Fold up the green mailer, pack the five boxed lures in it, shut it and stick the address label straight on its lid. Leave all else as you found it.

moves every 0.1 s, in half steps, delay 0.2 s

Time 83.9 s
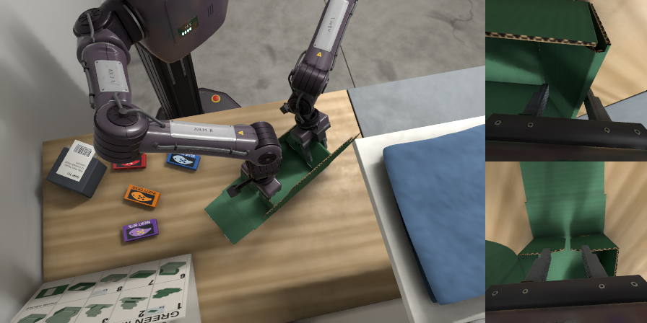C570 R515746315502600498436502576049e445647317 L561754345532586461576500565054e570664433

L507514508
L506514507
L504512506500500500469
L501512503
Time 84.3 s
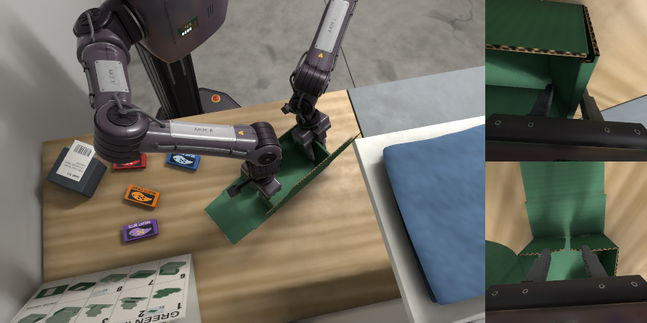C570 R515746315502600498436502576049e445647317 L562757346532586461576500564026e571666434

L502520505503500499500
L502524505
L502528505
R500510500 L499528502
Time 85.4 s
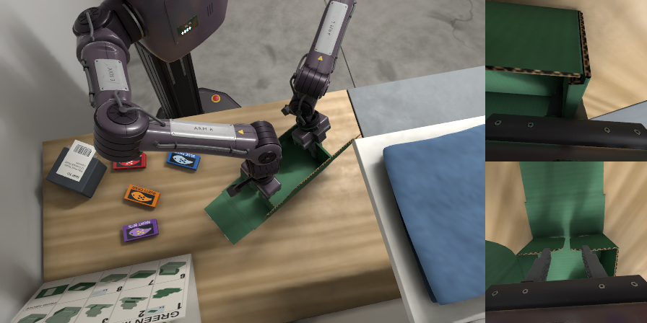C570 R515746315501600498436502577049e445647317 L563760346532587462576500564010e570667433

L499506502504500495495
hold
L497508501
L499510502
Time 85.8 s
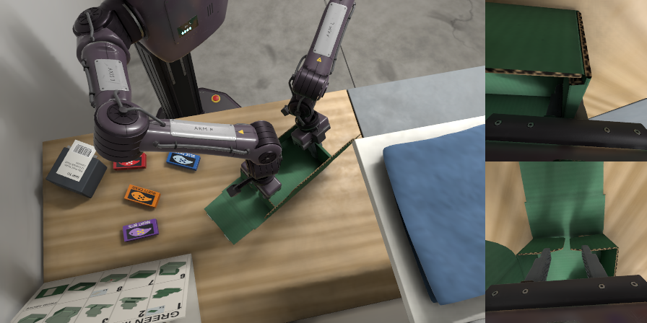C570 R515746315501600498436502577049e445647317 L563760346534587463577497564010e570667433

L499516502
L499522502
L499530502
L499536502
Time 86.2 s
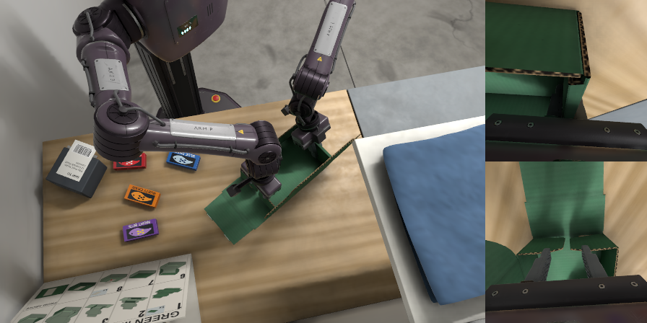C570 R515746315501600498436502577049e446647317 L563760346533587463577498564009e570667433

L499540502
hold
hold
L501540503504498495514
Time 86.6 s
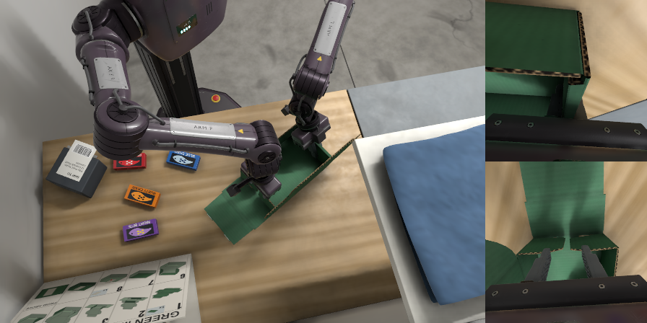C570 R515746315502600498436503576049e446648317 L563760346533587462577499564009e570668433

L501540503504498495504
hold
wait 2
L500532500
L499530497497498496500
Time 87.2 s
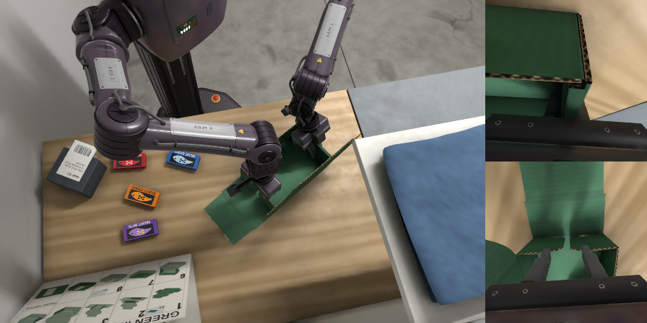C570 R515746315501600498436502577049e446648317 L563761347533587464577498564013e570668432

L499530497494498499500e502510501
L499528497492498498500
hold
hold
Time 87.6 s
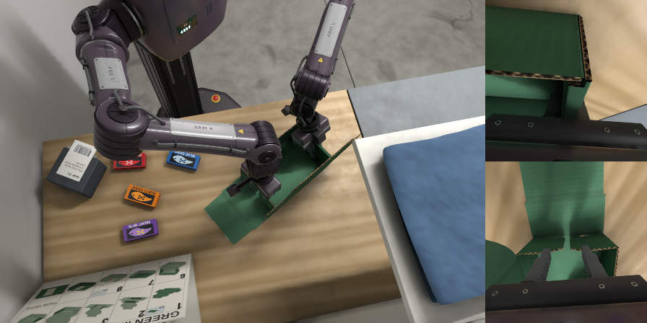C570 R515746315502600498436502577049e446647317 L562761346530588464577500564013e570668433

hold
R489486495500502496506 L501522498495500496496
R481464489499508488500 L501516498
R471466477501526489500 L503514499
R457484469503546495500 L503516499494498493506
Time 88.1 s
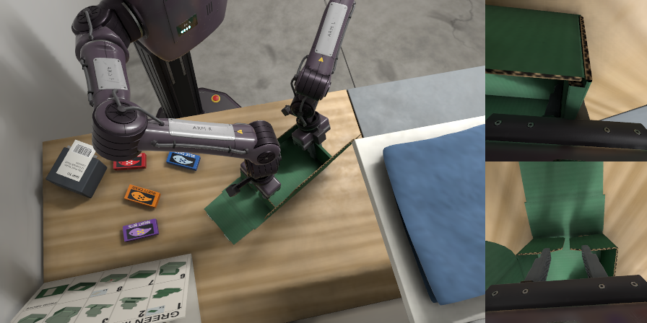C570 R513744314504600498437504577049e440646316 L562761346530588464577501564013e570668433

R454498462504558497500e452508490
R453506460504564500500e457510493
R452508457504566500500e463514494
R450510456504568500500
